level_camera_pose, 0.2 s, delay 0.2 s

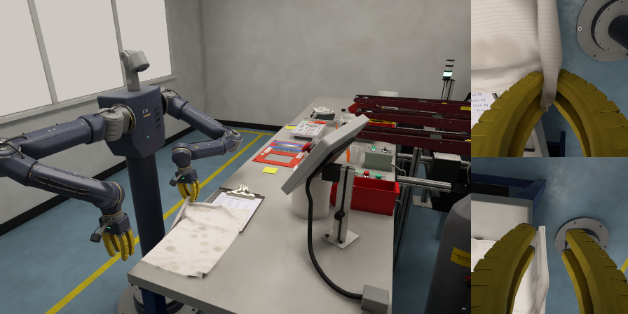R -424 749 931, 3 100 -1, -91 4 42, 36. L -231 784 1365, 13 99 -6, -89 14 42, 1. Camera 1661, -1 38 92, 100 3 0
R394687483503600499409504542036 L442696591513599494411514542001

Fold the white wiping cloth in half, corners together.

R415684476502600499405502532030 L442696591513599494411514543001
